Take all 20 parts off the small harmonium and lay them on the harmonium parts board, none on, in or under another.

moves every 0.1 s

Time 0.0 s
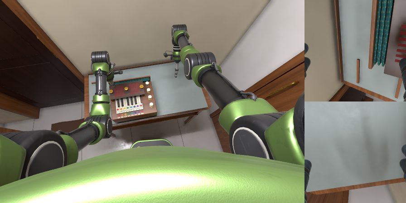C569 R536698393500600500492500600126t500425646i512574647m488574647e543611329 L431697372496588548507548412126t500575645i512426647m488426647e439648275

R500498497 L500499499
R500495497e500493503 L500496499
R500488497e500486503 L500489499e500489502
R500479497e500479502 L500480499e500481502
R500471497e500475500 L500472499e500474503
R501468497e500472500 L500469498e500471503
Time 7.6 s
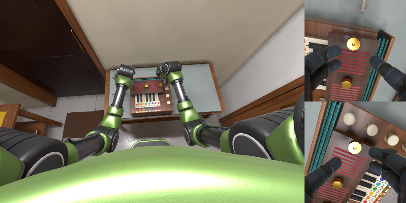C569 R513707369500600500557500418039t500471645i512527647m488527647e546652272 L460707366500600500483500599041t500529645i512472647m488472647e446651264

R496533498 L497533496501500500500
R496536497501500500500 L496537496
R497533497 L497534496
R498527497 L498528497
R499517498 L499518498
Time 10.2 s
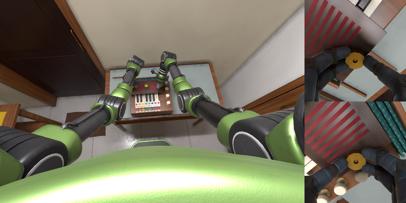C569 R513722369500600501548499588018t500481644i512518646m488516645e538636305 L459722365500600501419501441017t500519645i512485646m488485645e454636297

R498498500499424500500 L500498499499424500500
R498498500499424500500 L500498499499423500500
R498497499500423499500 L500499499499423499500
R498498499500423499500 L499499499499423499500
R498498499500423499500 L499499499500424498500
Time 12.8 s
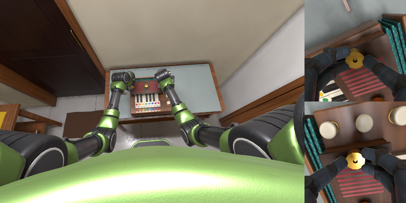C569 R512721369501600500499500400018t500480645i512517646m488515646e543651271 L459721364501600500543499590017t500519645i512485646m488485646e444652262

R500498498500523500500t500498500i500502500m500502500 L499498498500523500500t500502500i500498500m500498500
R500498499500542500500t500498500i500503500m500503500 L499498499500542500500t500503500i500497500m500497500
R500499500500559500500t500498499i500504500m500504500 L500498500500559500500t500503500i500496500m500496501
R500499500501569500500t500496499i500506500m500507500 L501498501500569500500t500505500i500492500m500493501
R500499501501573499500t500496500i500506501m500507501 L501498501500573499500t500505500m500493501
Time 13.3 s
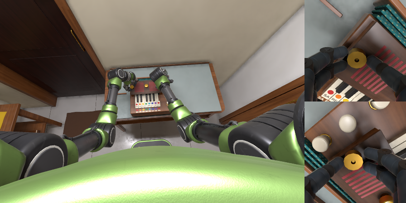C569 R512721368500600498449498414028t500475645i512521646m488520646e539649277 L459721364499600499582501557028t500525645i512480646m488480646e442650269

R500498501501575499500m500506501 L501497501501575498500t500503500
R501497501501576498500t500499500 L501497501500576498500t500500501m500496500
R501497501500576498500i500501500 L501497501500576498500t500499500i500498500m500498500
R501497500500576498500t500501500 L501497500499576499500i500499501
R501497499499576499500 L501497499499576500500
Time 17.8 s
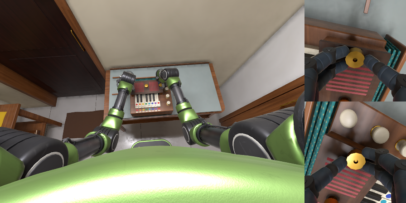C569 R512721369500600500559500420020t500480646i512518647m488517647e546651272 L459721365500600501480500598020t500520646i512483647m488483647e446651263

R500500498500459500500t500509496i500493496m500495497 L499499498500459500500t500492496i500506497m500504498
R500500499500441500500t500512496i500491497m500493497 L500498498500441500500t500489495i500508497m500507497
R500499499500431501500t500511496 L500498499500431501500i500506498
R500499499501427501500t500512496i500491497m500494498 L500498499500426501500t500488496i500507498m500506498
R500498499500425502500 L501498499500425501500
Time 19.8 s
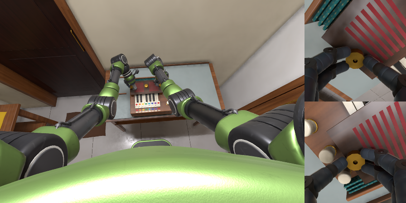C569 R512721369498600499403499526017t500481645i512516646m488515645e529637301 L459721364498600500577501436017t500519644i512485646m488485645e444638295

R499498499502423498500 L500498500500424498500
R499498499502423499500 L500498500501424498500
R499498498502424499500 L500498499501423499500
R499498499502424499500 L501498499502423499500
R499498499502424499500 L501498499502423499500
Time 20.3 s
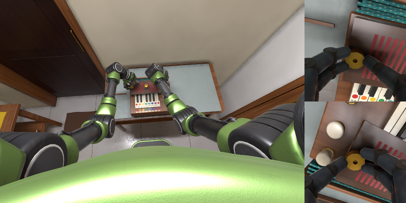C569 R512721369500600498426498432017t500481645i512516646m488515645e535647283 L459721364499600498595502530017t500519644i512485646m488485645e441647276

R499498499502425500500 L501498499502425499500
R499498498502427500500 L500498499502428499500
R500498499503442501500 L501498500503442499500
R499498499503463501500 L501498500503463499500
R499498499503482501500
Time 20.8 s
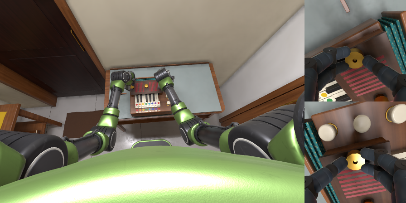C569 R512721369501600499493499400017t500481644i512516646m488515645e542651272 L459721364500600499548501588017t500519644i512485646m488484645e443651264

Li500508497
hold
hold
Ri500494498 Lt500491497
R499498499501502500500t500505498i500497499m500497499 L500499499500501500500t500496499i500504499m500503500
R499498499500506500500t500499500i500501500m500501500 L500499499500506500500t500501500i500501500m500501500
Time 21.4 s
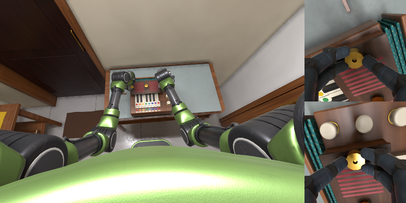C569 R513721369501600500500500400017t500481645i512516646m488515645e543651271 L459721365500600500543500590017t500518644i512484646m488484645e443651263

R499498499500523500500t500498500i500502500m500502500 L500499499500523500500t500502500i500499500m500499500
R499498499500542501500t500498500i500503500m500503500 L500499498500542500500t500503500i500497500m500497500
R499498499501559500500t500497500i500504500m500504500 L499499499500559500500t500503500i500496500m500495500
R500499500501569500500t500495500i500507500m500507500 L499499500500568499500t500505500i500492500m500493500
R500498501501573499500t500495500i500507500m500507501 L500499500500573499500t500506500m500494500
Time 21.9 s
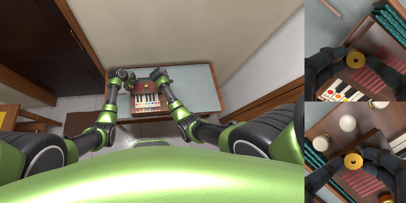C569 R512721368500600499449499414028t500475645i512521646m488520645e539650277 L459721364499600499582501557027t500524645i512479647m488479646e442650269

R500497502501575499500m500506501 L501498500500575498500i500495500m500495501
R500497501500576498500t500500501 L501497500500576498500t500501501
R500497500500576498500 L501496500500576498500
R501497499499576499500t500501500 L501496499499576499500
R501496498499576499500 L501497499499576500500
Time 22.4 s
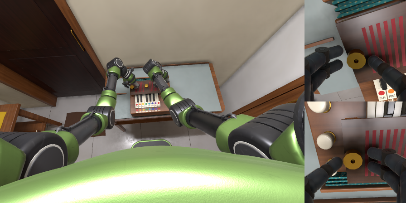C569 R512721369499600500400499497035t500473646i512526646m488525646e531641293 L459721365500600501592501461035t500527646i512474647m488474647e442642287

R502496498499576499500 L501497498499576500500
R502497498499576499500 L501497498499576500500
R502498498499575500500 L501497497498576500500
R502498498499575500500 L501497497498576501500
R502498498499576501500 L501497497499576501500
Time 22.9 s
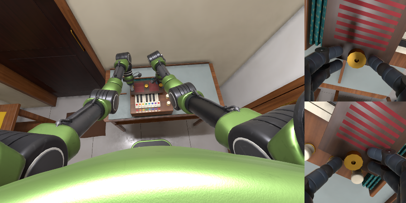C569 R512720369500600501436499576035t500473645i512526646m488525646e530632307 L459721364501600501526501403035t500527646i512474647m488474647e448633301

R502498498499576501500 L501498497499576502500
R502498498499576501500 L500498497500576502500
R501499498499576501500 L500499497500576502500
R501499498499576501500 L500499498500576501500
R500499498500576502500 L501499497500576501500
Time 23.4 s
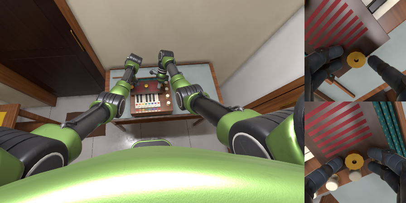C569 R512720369501600501530499595035t500473645i512526646m488525646e538636305 L459720364501600500432501427035t500527646i512474647m488474647e454636295

R500499498500576502500 L500500498500576502500
R500499498500576502500 L499500498501576502500
R500499498500576501500 L499500498501576501500
R499499498501576501500 L498499498501576501500
R499499498501577501500 L498499498501576501500
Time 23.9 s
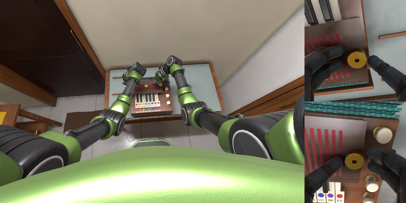C569 R513720369501600499599499516036t500473645i512526646m488525646e544646289 L460721364501600499404501528035t500527646i512474647m488474647e452646278

R498499499502576501500 L498499499502576500500
R498499500502575501500 L499500499502574500500
R499499500502572500500 L499500500502572500500
R498499501503558501500 L499499501503557500500
R498498501503537501500 L499498502503537499500
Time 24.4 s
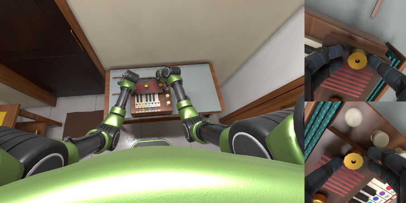C569 R513721369501600498569498428036t500473645i512526646m488525646e546651274 L459721364499600498468502595035t500527646i512474647m488474647e447651265

L499498502503518499500
L500499501
hold
hold
R501500499 Lt500498500i500501500m500501500
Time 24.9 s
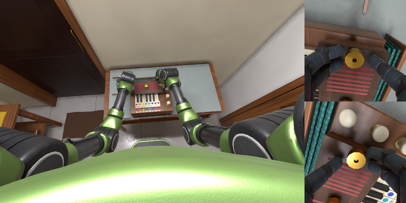C569 R512720369500600500557500418036t500473645i512526646m488525646e545651272 L459721365500600501483499599035t500527646i512474647m488474647e445651263

R501500499500499499500t500509500i500492500m500491500 L500499498500499500500t500490500i500509500m500509500
R501500499500498499500t500511500i500489500m500489500 L500499498500498500500t500488500i500512500m500512500
R501500499500497500500t500511500i500489500m500489500 L500499498500497500500t500497500i500502500m500502500
R501500498500493500500t500502500i500499500m500499500 L500499498500494500500t500496498i500501499m500501499
R501500498500477500500t500505497i500498498m500498498 L500499498500477500500t500491496i500503498m500504498
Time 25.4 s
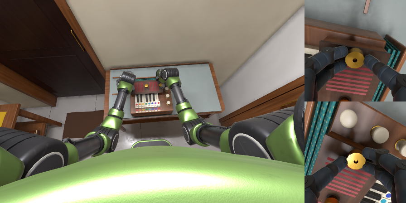C569 R513720369500600500561500420021t500480646i512519647m488517647e546651272 L459721364500600501479499598021t500520646i512481646m488481646e446651263

R501501498500459500500t500510495i500494497m500494497 L500499498499458500500t500487494i500508497m500508497
R501500499500442500500t500512495i500493497 L500499498499441500500
R501499499500432501500t500513496i500493498m500493498 L500499498500431500500t500487495i500507498m500507498
R501498499500426501500t500512496 L500498498501427501500
R501498499500424502500 L500498498501425502500
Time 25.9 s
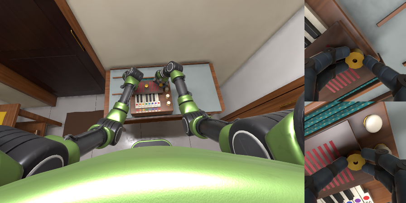C569 R513721369502600500599499486018t500481645i512516645m488516646e546649281 L460721364502600500416501555017t500519645i512484645m488484645e450649271

R501498499500423502500 L500498498500424502500
R501498499499424502500 L500498499499423502500
R501498499499424501500 L500498499499423501500
R501498499499424501500 L500498498499423501500
R501498499499424500500 L501498499499424501500
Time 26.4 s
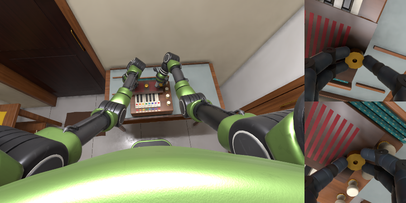C569 R513721369500600501565499576017t500481645i512516645m488515646e542640299 L459721364501600502409501458017t500519645i512484645m488484645e454640289

R500498499499424500500 L501498499498424501500
R501498499499424499500 L501498499498424500500
R501498499499424499500 L502497499498424500500
R501498500499424499500 L501497499499424500500
R500498500499423499500 L501498500499424500500
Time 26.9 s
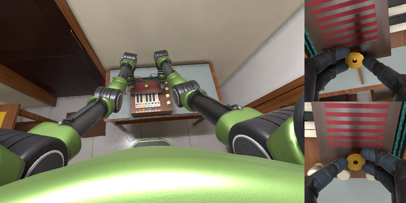C569 R513721369499600501471499596017t500481645i512516645m488515646e534632309 L459721364499600501486501401017t500519645i512484645m488484645e451632302

R500498499499423499500 L501498500499423499500
R500498499499423499500 L501497500499423499500
R500498499500424498500 L501497500500423498500
R500498499500424498500 L501497500500423498500
R500498499501423498500 L501498500500423498500
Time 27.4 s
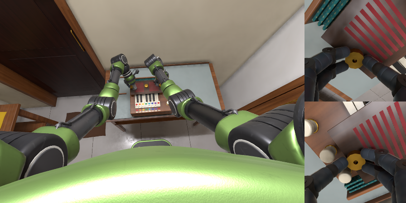C569 R513721369499600499404499526017t500481645i512516645m488516646e530637300 L459721364499600500576501436017t500518645i512484645m488484646e444638294

R499498499501423499500 L500498500500423498500
R499498498501423499500 L500498500500424499500
R499498498501423499500 L500498500501424499500
R499498498501423499500 L500498499501424499500
R499498498502423499500 L500497499502424499500
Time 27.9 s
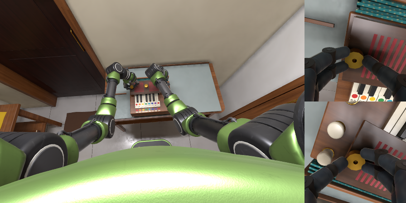C569 R512721369500600498420499440017t500481645i512516645m488516646e535647283 L459721364499600499598501521017t500518645i512484645m488484646e441647276

R499498498502425500500 L499498498502425499500
R499498498502428500500 L500498498502428499500
R500498498503442500500 L500498499502442499500
R500498498503463500500 L500498499502463499500
hold
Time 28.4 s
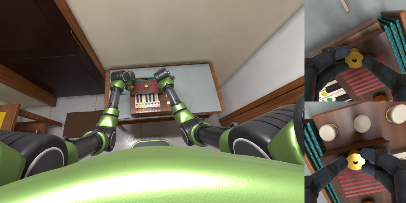C569 R513720368501600500496500400017t500481645i512516645m488515646e543651271 L459721364501600499546500589017t500518645i512484646m488484646e443651263

hold
L500498498
hold
hold
Ri500496499 Lt500489497
R499498498500501500500t500506498i500498499m500497499 L500498498501501500500t500495499i500503499m500503499
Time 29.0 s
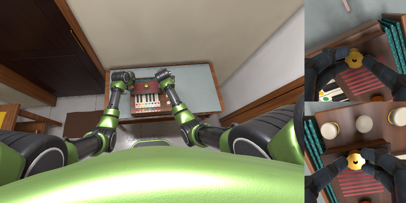C569 R513720369501600500499500400017t500481645i512516645m488515646e544651271 L459720364501600500543500590017t500518645i512484646m488484646e443651262

R500499498500506500500t500499500i500500499m500501500 L499498498501506500500t500500499i500499500m500499500
R500499497500523500500t500498500i500502500m500502500 L499498497500523500500t500501500i500498500m500498500
R500498497500542500500t500497500i500503500m500503500 L499499497500542500500t500502500i500497500m500497500
R499498499500558500500t500497500i500504501m500504500 L499499498500559500500t500503500i500496500m500496500
R500498500500568500500t500496500i500507501m500507500 L500499500500568500500t500505499i500494500m500493500
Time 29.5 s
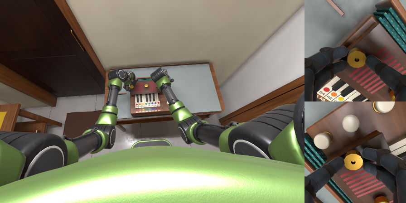C569 R513720368500600499458499409027t500475645i512519646m488519646e541650274 L459721364500600499577501564027t500524646i512480646m488480646e443651266

R500498501501573499500t500496500i500506501m500507501 L501498501500573499500t500505499i500494500
R500498502501575499500i500505501 L501497501500575499500t500504500i500495501m500495501
R500498502501576499500t500499500 L501497501500576498500t500501501
R500498501500576499500i500502500 L501497501500576499500
R501497500499576499500t500501500m500501500 L502497500499576499500
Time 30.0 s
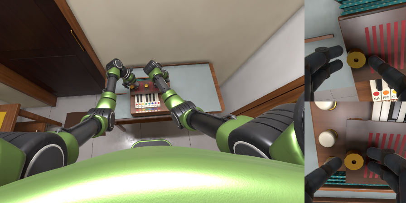C569 R512720369499600500401499486036t500472645i512525646m488525647e533644289 L459720364499600501596501470036t500528646i512474647m488475647e442645283

R501497499499576499500i500501500 L502497500499576499500
R502497499499576499500 L501497499499576500500
R502497499499576499500 L501497499499576500500
R502497499498576500500 L501497498499576501500
R502497498498576500500 L501497497499576501500
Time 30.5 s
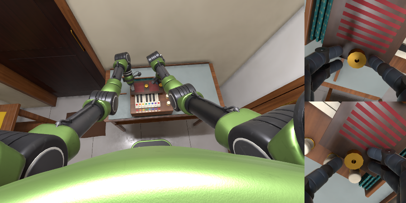C569 R512720369500600501436499577036t500473645i512526646m488526647e530633305 L459720364500600501526501403036t500527646i512474647m488475647e446634299

R502497497499576501500 L501497497499576501500
R502498497499576501500 L501498497499576501500
R501498497499576501500 L501498497499576502500
R500498497499576501500 L500499497500576502500
R500498498500576501500 L500499497500576502500
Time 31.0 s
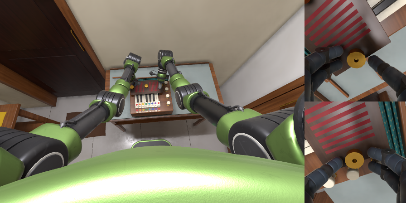C569 R513720369501600500530499595036t500473645i512526646m488526647e537634306 L460720364501600500432501427036t500527646i512474647m488475647e453634298

R500499498500576501500 L500499498500576502500
R500500498500576502500 L500499498500576501500
R499500498500576502500 L499498498501576501500
R499500498501576502500 L499499498501576501500
R499499498501576501500 L498499498501576501500
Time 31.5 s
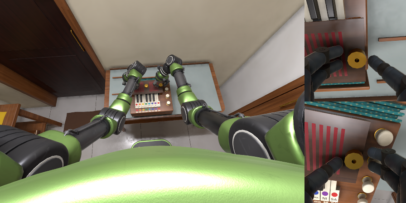C569 R513720369501600500597499526036t500473645i512526646m488526647e544644292 L460720364501600499402501518036t500527646i512474647m488475647e453644282

R499499498501576501500 L498499499502576501500
R498499499502576501500 L499499499502576500500
R498499499502575501500 L499500500502574500500
R498499500503573501500 L499500500502572500500
R498499501503558501500 L499499502503558500500
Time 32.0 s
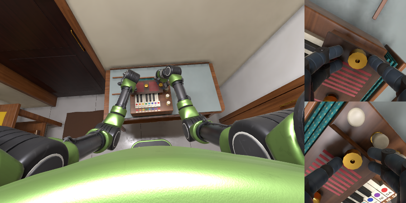C569 R513721368501600498580498440036t500473645i512526646m488526647e546651276 L459721364500600498453502588036t500527646i512474647m488475647e447651267

R498499502503537501500
L500498502503518499500
hold
hold
hold
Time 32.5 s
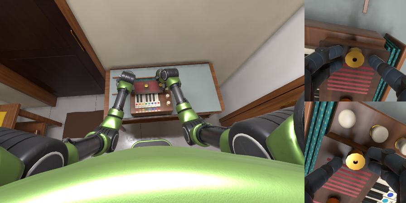C569 R512721369500600500557500418036t500473645i512526646m488526647e546651272 L459720365500600500483500599036t500527646i512474647m488475647e446651263

hold
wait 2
R500499499500499500500t500505500i500495500m500495500 L500500498500499500500t500494500i500505500m500505500
R500499499500498500500t500511500i500488500m500488500 L500501498500498500500t500487500i500512500m500512500
R500499499500497500500t500511500i500488500m500488500 L500501498500497500500t500490500i500509500m500509500
R500499499500494500500t500502499i500498499m500497499 L500500498500494500500t500495499i500504499m500504499
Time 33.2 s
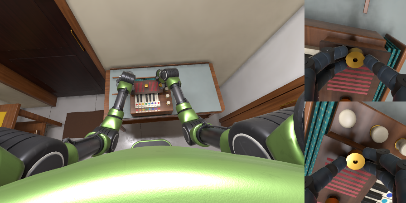C569 R512720369500600500558500419020t500480646i512518647m488517647e546651272 L459720365500600501482499598020t500520646i512482647m488483647e446651263

R501499498500477499500t500505497i500498498m500498498 L500500498499477500500t500493496i500504498m500504498
R501499498500458499500t500510496i500494497m500495497 L500500498499458500500t500488494i500508496m500507496
R501499498500441500500 L500499498500441500500i500507497m500506497
R501498498500432501500t500511496m500495498 L500499499500431501500t500486495i500507498m500507498
R501498497500427502500i500495498m500495498 L500498499501426501500t500487496m500506499
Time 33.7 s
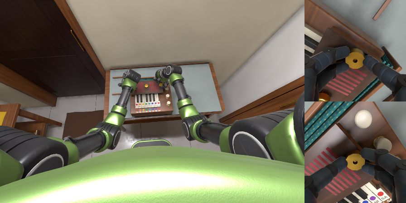C569 R513721368502600500591499458018t500481645i512516645m488516645e546650277 L460721364501600500436501577017t500519645i512484645m488485645e449650268

R500498498500425502500 L500498499500424502500i500507498
R500498498500424502500 L500498499500424502500
R500498499499423501500 L501498498500424502500
R500498499499423501500 L501498499500424501500
R500497499499424500500i500494498 L501498499499424501500
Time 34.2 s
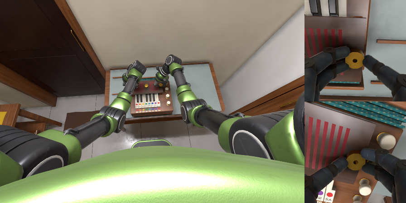C569 R513721369500600502584499554017t500481644i512516645m488516645e543643295 L459721364501600501401501487017t500519645i512484646m488485646e454642285

R500497499498424500500 L501497499499424501500
R500497499498424500500 L501497499498424500500
R500497500498424500500 L501497499498424500500
R500497500499424500500 L501497499498423500500
R500497500499424499500 L501497499499423500500
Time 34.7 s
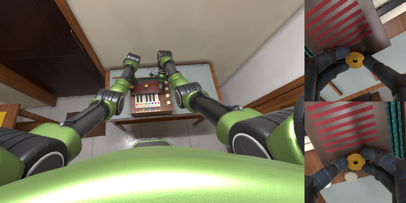C569 R513721369499600501500499600017t500481644i512516645m488516645e535633308 L459721364500600501457501410017t500519645i512484646m488485646e452633300

R500497500499424499500 L501497499499423500500
R500497499500423499500 L501497499499424499500
R500497499500423499500 L500497500500424499500
R500497499500423499500 L500497500500424498500
R499497499501424498500 L500497500500423499500
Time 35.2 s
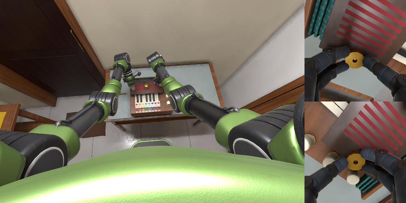C569 R513721369498600500421499562017t500481644i512516645m488516645e530635303 L459721364498600500545501411017t500519645i512484646m488485646e445636297

R499497499501424498500 L500497500500423498500
R499497499501424498500 L500498500500423498500
R499497499501423499500 L499498499501423498500
R499497498501423499500 L499498499501423499500
R499498498502423499500 L499498499501423499500
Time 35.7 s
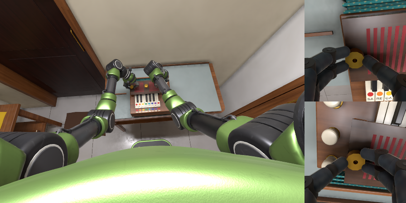C569 R512720369499600498409498458017t500481644i512516645m488516645e534645286 L459720364499600499600501500017t500519645i512484646m488485646e441646279

R499498498502423499500 L499498499501424499500
R500498498502425500500 L499498499502425499500
R500497498502427500500 L499498498502427499500
R500497499503442500500 L500498499503442499500
R500497499503463500500 L500498499503463499500
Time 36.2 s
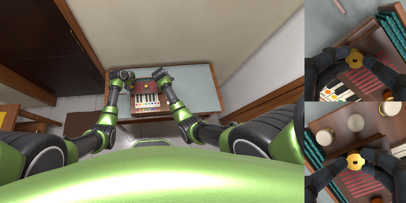C569 R512720368500600498476498403017t500481644i512515645m488515645e542651273 L459720364500600498563502578017t500519645i512484646m488485646e443651264

hold
hold
hold
hold
Lt500488496m500507497
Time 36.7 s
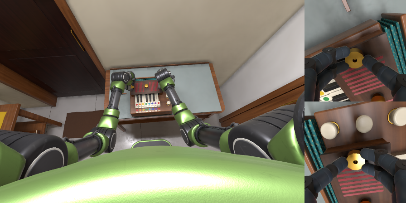C569 R513720369501600500499500400017t500481644i512516645m488516645e543651271 L459720364501600500543499590017t500519645i512484646m488485646e443652262

R500497499501501500500t500504498i500498499m500498499 L499498498500501500500t500494498i500503499m500503499
R500497498500506500500t500499500i500501500m500500499 L500498498500505500500t500501500i500499500m500499500
R500497498500523500500t500498500i500501500m500501500 L499498497500522501500t500502500i500498500m500498500
R500497497500542500500t500497500i500503500m500503500 L499498498500542501500t500502500i500497500m500497500
R500498498500558500500t500497500i500504500m500504500 L499498498500559500500t500503500i500496500m500496500
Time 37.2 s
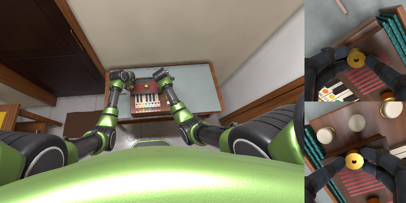C569 R512720369500600499474499404024t500477645i512518645m488518645e542651273 L459720364499600500564501577024t500523646i512482646m488482646e443651264

R500499499500568500500t500496500i500506500m500507500 L500499499500569499500t500505499i500493500m500492500
R500499501501573499500t500496500i500506501m500506501 L501498500500573499500t500505499
R500498502501575499500t500496501i500505501m500505501 L501498501500575499500t500504500i500495501m500494501
R500498501501576498500t500499501m500503501 L501497501500576499500t500501500m500497500
R501498500500576499500i500502501 L501497501499576499500
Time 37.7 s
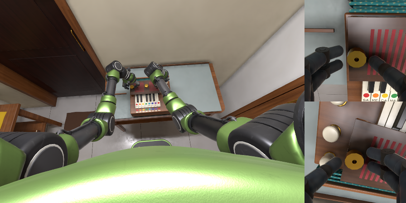C569 R512720369499600500406499467035t500472646i512525646m488525646e535646285 L459720364499600500600501490037t500528645i512475647m488475647e442646279

R501498499499576499500 L501497500499576499500t500499500
R502497499499576499500 L501497500499576499500
R502497498499576499500 L501497499499576499500
R502497498499576499500 L501497498498576500500
R501497498498576500500 L502497498499576501500
